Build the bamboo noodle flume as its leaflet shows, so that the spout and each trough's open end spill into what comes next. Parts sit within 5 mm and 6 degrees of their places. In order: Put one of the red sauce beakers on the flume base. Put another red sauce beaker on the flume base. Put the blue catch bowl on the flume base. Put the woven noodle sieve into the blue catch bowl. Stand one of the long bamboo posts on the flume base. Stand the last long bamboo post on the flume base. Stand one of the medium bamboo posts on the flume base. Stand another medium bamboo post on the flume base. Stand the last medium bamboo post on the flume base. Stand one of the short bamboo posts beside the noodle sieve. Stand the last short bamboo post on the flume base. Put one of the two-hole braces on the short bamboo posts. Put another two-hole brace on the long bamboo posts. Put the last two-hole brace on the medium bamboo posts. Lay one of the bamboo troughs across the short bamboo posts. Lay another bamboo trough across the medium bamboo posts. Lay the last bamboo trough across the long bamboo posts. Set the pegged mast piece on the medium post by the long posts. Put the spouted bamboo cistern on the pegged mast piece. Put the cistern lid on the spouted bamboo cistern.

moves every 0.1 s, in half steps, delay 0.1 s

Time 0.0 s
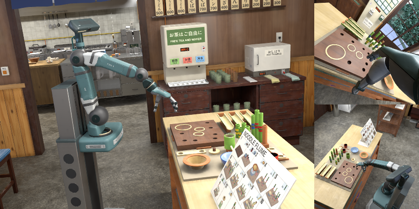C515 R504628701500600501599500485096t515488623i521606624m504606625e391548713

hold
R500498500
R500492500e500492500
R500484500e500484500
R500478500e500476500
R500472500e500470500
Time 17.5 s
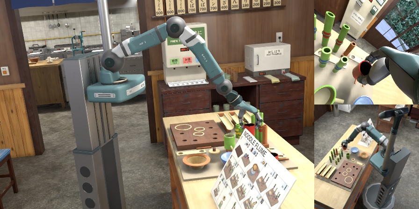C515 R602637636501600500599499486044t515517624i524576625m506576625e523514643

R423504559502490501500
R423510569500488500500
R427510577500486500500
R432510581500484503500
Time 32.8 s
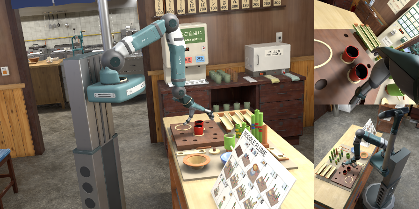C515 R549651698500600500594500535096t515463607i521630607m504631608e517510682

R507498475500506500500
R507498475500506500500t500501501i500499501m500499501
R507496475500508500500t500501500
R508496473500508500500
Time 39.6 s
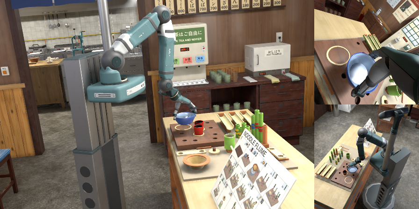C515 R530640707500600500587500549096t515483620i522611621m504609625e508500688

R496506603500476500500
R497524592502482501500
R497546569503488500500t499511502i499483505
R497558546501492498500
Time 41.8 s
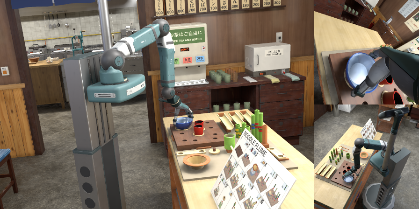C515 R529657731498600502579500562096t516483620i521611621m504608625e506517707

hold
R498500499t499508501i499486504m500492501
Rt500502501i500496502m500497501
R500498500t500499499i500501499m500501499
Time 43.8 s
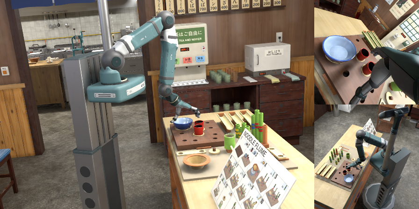C515 R530647699500600503592499539096t515464607i521629608m504630609e513507687

R507506387498532499500
R506506385498532499500
R506508385498532499500
R507510387498534499500
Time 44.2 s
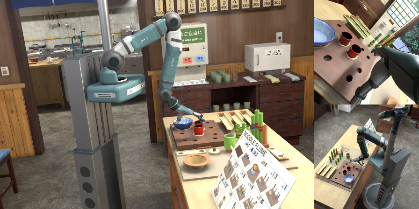C515 R532648676502600503599498516096t515463606i521629607m504631608e520509669

R506510385498534499500
R506512385496534499500
R506514385496532499500
R506514385497532500500
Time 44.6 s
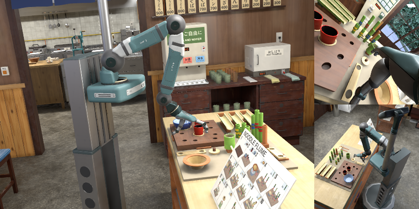C515 R533650652503600501600497490096t515463606i521629607m504631608e523512649

R504516387498532499500
R504522387498530499500
R504526394497528500500
R504532407497524500500
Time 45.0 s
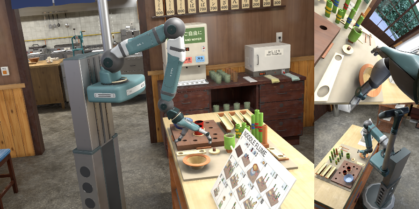C515 R535654629503600500594497467096t515463606i521629607m504631608e520515630

R501534427498518499500
R499526456498510499500
R499516482
R499508494
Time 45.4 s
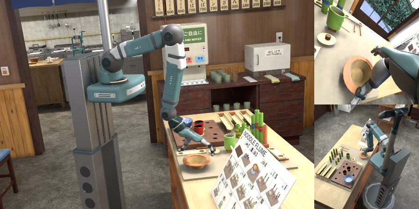C515 R536660614503600499589496455096t515463606i521629607m504631608e518521619

hold
R500500497500500500500
hold
R500504500
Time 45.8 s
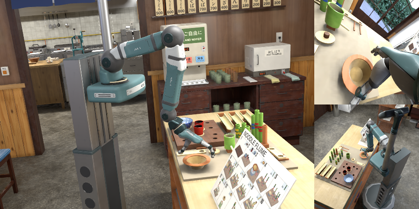C515 R535661614503600498589496455096t515463606i521629607m504631608e518523618

R500514500
R500524497
R500526497
R500518500
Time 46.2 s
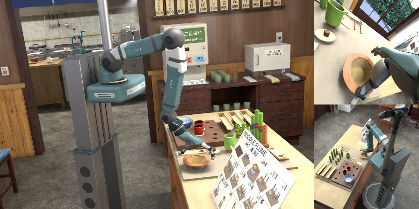C515 R535664613503600498589496455096t515463606i521629607m504631608e519526617

R499508502
R500502500
hold
Rt500505505i500495505m500495505
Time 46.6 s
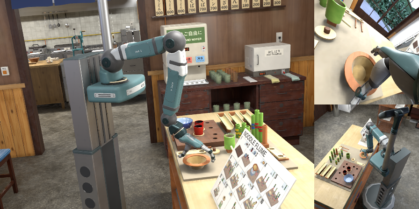C515 R536667613503600498589496455096t515463606i521629607m504631608e519528617

hold
Ri500495504m500495504
Rt500503503i500494505m500494505
Rt500503502i500494504m500494504
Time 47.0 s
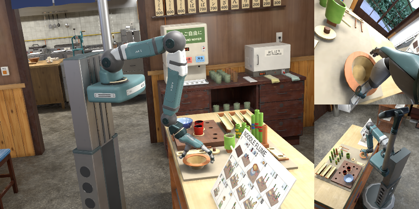C515 R536667613503600498589496455096t515468611i521624612m504626613e519528617

Rt500503502i500495504m500495504
Rt500503502i500494504m500494504
Rt500503502m500495504
Rt500503502i500495504m500495504
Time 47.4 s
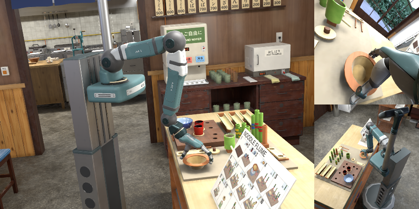C515 R536667613503600498589496455096t515472614i521618617m504618618e519528617

Rt500501501i500499500m500495503
Rt500498498m500494503
Rt500499499i500498500m500499500
Rt500506502i500494503m500499500
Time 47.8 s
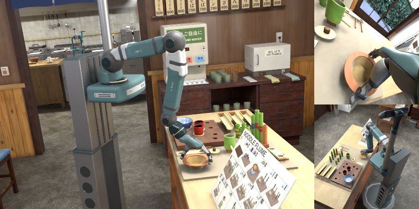C515 R536667613503600498589496455096t515471613i521616618m504613622e519528617

Rt500509504
hold
Rt499503502
Rt499501501i499493503m500496501
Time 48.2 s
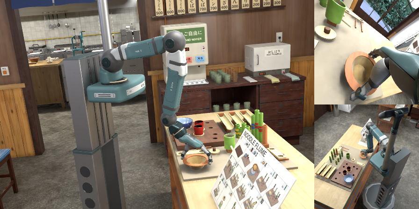C515 R535667613503600498589496455096t516477616i522617618m504616621e519528617

hold
hold
R499486502
R498470509500498500500
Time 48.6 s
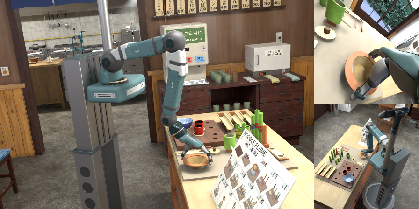C515 R536666613503600498589497455096t516477617i522617618m504615621e519528617

R499462527500492500500
R499464547500488500500t498500499m501496501
R498468562500484500500
R497472569500482500500
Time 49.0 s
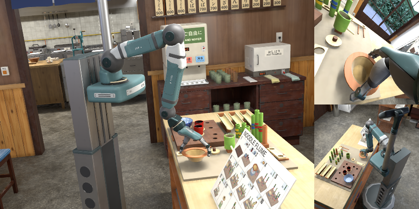C515 R535659620503600498592496461096t515476616i522616618m504615621e519521622

R498476572500480500500
R498480574500480500500
R498482574500478500500
R498482574502478501500
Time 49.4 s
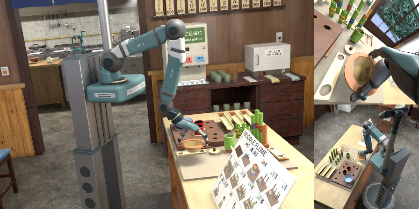C515 R534654636504600499597496475096t514476616i522616619m504615621e522516633

R497484576502478501500
R497484576501478498500
R498486577501476498500t500501501
R498486577502476501500
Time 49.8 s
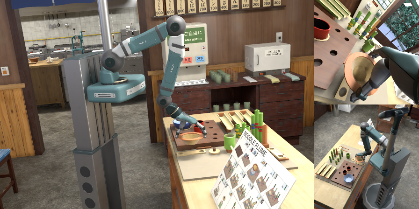C515 R533650651504600499600496492096t514476616i522616619m504615621e523513647

R497486579502476501500
R495488578500476500500
R497488576500476500500
R497488576500476500500
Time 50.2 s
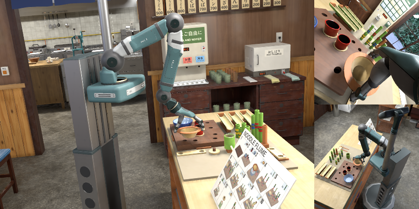C515 R532647669503600500599497513096t515476616i522616619m504614621e521509664

R495488578500476500500
R495488578502478501500
R495488578503478500500
R495490578501478498500
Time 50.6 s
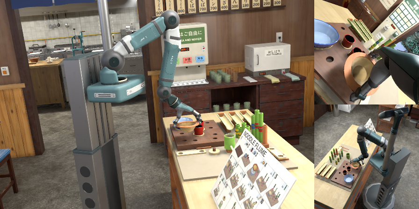C515 R532645683503600501596497527096t515476616i522616619m504615621e518506674

R495490578500478500500
R495490578500478500500
R495490578500480500500
R495492578502480501500
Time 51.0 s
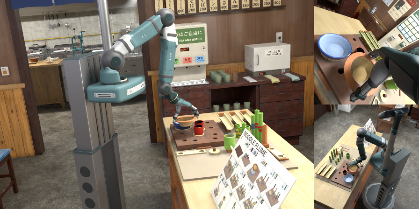C515 R531643699503600501590497543096t515476616i522616619m504614621e512504685

R495494578502482501500
R494496576500482500500
R494498576501482498500
R494502576501482498500
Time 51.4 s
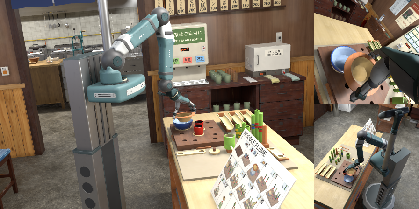C515 R530642716503600501583497555096t515476616i522616619m504615621e506502694

R493510573500484500500
R495516565502488501500
R495516542502492501500
R496514518500496500500
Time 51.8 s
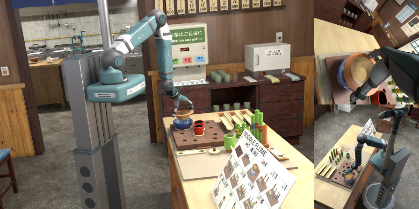C515 R529644730502600502577497564096t515476616i522616619m504615621e502504702

R498508506
hold
hold
hold
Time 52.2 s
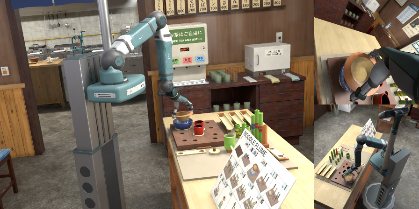C515 R529646731503600502576497565096t515476616i522616619m504615621e502506704

R498506499
R498514499
R499518502
R500518503
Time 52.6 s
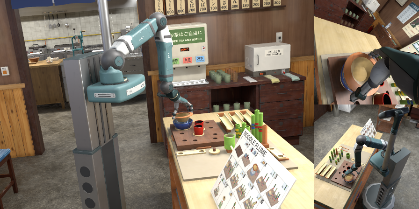C515 R528648731502600502576497565096t515476616i522616619m504614621e503508704

R500518500
R500518500
R500518500
R500518500
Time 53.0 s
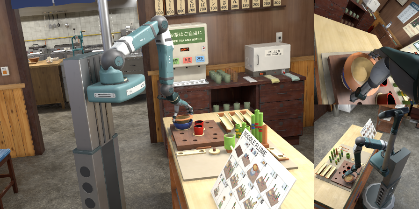C515 R529652731502600502576497565096t515476616i522616619m504615621e504512705

R498518499
R498518499
hold
R500502500
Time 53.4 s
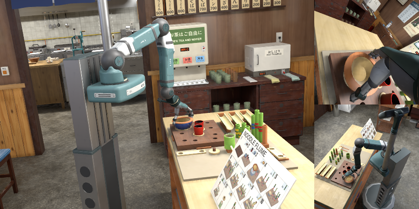C515 R528656731502600502576497565096t515476616i522616619m504614621e506516707

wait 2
Rt499500500i499497501m500498500
Rt499500500i500500501m500500501
R500498500t497498499i500502499m500502499
Rt499496498i500504497m500504497
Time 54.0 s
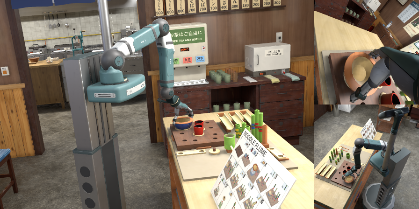C515 R528656731502600502576497565096t515475616i522617618m504616621e506516707

Rt500492493i500514489m500511491
Rt501490491i500511490m500513488
Rt502494493i500509492m500511490
R500496500t501497496
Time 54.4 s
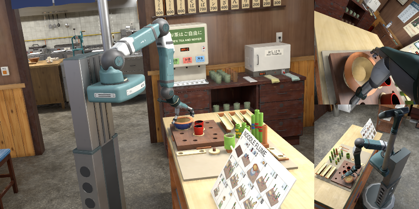C515 R529656731502600502576497565096t514465608i522629608m504628610e506516707

R500484500
R498474499
R498472499
R498478499i499500500
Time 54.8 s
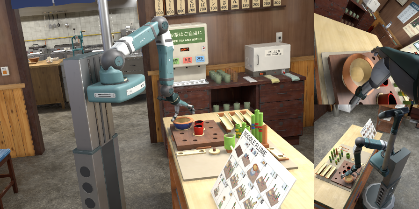C515 R528652731503600502576497565096t515464606i522630607m504630608e505513706

R500488500
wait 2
Ri500499500
Rt500502503i501496504m501499502
Rt501508508i502493507m501493507
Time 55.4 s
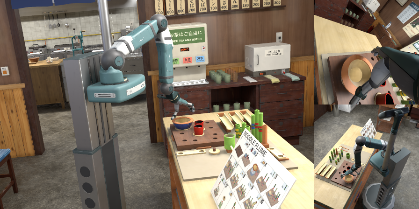C515 R528650731502600502576497565096t515464606i521630607m504630608e504510705

Rt502516513i502482514m502488511
Rt499520513i502481513m502479514
Rt501516510
Rt502510505i501491505m501487507
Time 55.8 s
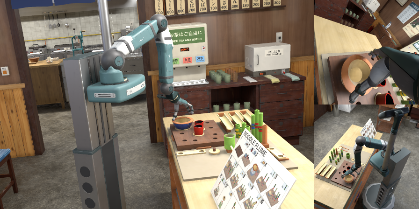C515 R528650731502600502576497565096t516478618i523615620m506619619e504510705

Rt500504502m500495503
hold
R503498500t498502501i500498501m500498501
R512496494500502500500t499501500m500499500
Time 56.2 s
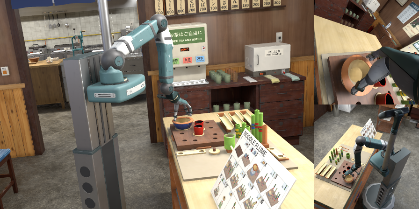C515 R528650731502600502576497565096t516488623i524605625m506607625e504510705

R519494489500504500500t499502501m500498500
R523492487500506500500
R523492487500506500500t500502501i500499501m500501500
R523492487500506500500m500499499
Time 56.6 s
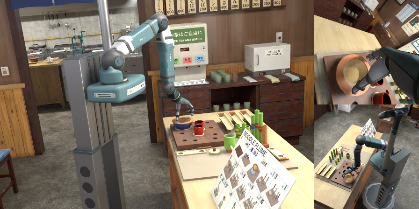C515 R532648729503600502578497562096t515490624i524604625m506605626e505509702

R523492487500506500500t500502501m500501500
R523492487500506500500t500501500m500497500
R523494487500506500500t500502500m500499500
R523494487500506500500t500505501i500501500m500497500
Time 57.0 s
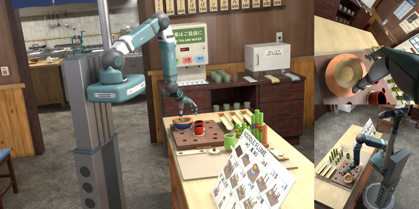C515 R537647727502600502581497559096t515491624i524602626m506605625e506508700

R527490485500506500500t500505501i500497500m500495500
R540486478500508500500i500491500m500489500
R557482469500512500500t500509500i500490500m500488500
R574478461500516500500i500491499m500488500
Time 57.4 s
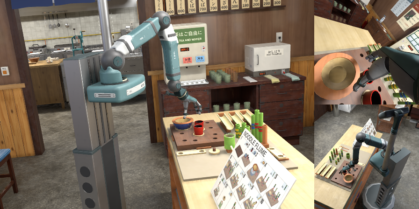C515 R543645724502600502584497555088t515495625i524597626m506598625e508506696

R584474454499518502500i500490500m500488500
R591472449499518502500t499504499i500490500m500488500
R593472448500518500500t499508499i500488500m500488500
R592472450500518500500t500510500i500489500m500488500
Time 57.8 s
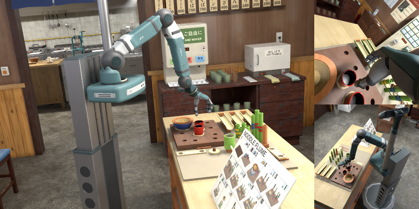C515 R560640715502600501590498543065t515504625i524585626m506583625e511504687

R591472449499516502500t500510500i500489500m500495500
R591474449499514502500t500511500i500495500m500495500
R592474447500514500500t500510500i500496500m500497500
R592474447500514500500t500501499i500497499
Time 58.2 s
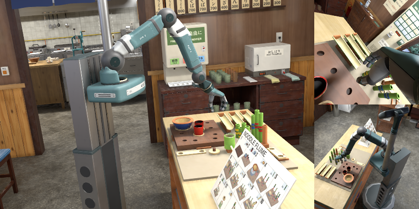C515 R580634705501600500595499532042t515516625i524572626m506573625e515504679

R591476449500512500500t500502499i500495499m500496499
R592476450500512500500t500501500i500499500m500499500
R592480447500512500500t500507499i500498500m500498499
R592480447500512500500t500504500i500502500m500501500
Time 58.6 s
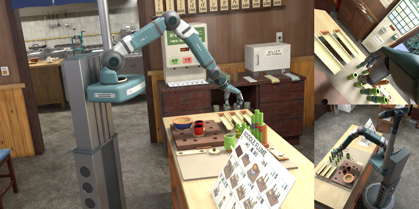C515 R600629695500600500597500522034t515520624i524568625m506569625e519508672

R589484450498510499500i500499500m500499500
R582492453500508497500t500498500i500501500m500501500
R569500460500508497500t500500501i500501500m500501500
R542506475
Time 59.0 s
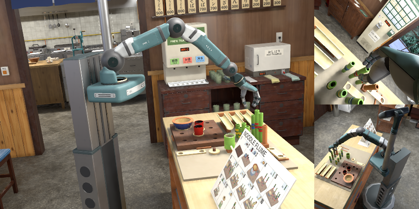C515 R620626685499600500599501515030t515524624i524569625m506569625e524517667

R520510488
hold
hold
R501504498
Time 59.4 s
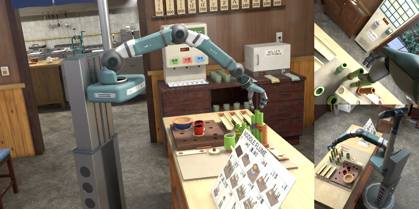C515 R626627682500600500599500513031t515524625i524570625m506570625e526523665

R501518498
R500534497
R501542498
R500540500t500507499i500496500m500496500
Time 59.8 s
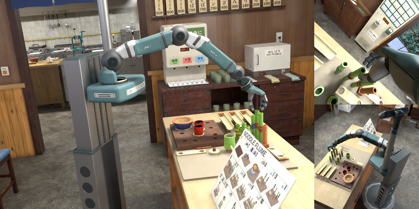C515 R626631681500600500599500513031t515524625i524570625m506570625e527526665

R500526500
Ri500496500
R500500500t500504500i500496500m500496500
Ri500496500m500496500
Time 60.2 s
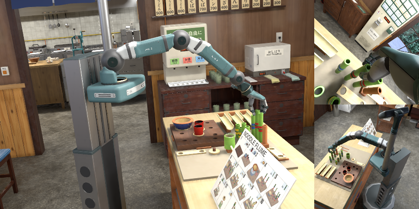C515 R626637681500600500599500513021t515530624i524566625m506566625e528530665

Rt500503500i500496500m500496500
Rt500499500i500501500m500501500
Rt500504499i500499500m500500499
Rt501508498i499497499m500498499
R498498499t501511497i499495499m500496499
R498484499
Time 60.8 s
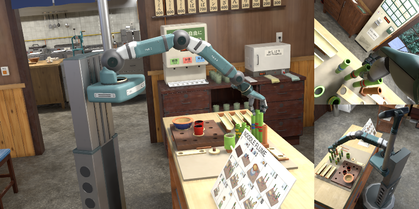C515 R626637681500600500599500513018t515532624i524564626m506564625e528530665

R500466500i499494498m500495498
R492444507
R482430514502498501500
R464428527499496502500
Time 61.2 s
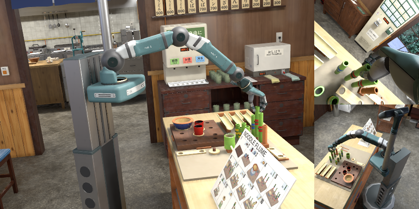C515 R625630682501600500599499513016t515532624i523564625m506563625e527524665

R445438538499492502500
R431450550500490500500
R425464558500488500500
R421474560500488503500
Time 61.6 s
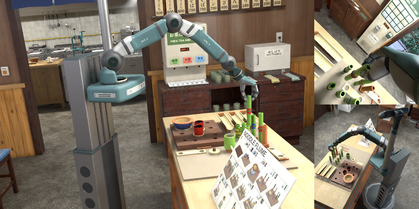C515 R614616689501600500598499518016t515532624i523563625m506563624e520508668

R418482560500488503500
R418488563499486502500
R417494565499484502500
R417500565499484502500
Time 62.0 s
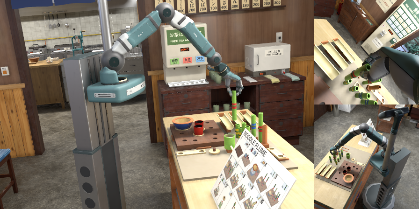C515 R597612702501600500596499527016t515532624i523563625m506563624e511496673

R417508565502484501500
R418520563502484501500
R425530558500484503500
R442546546499488502500
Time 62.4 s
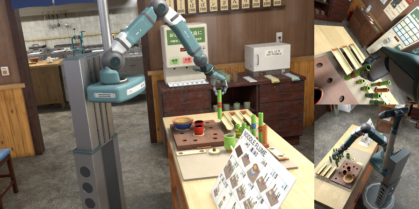C515 R579614715501600500592499539016t515532624i523563625m506563624e505491679

R457554532500492500500
R477544520500496500500
R490530510500498500500
R495518504
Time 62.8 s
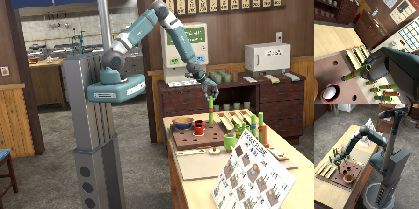C515 R570624721500600500589500545016t515532624i523563625m506563624e506495685

R496512502
R499506502
R500502500500500500500
R500500500
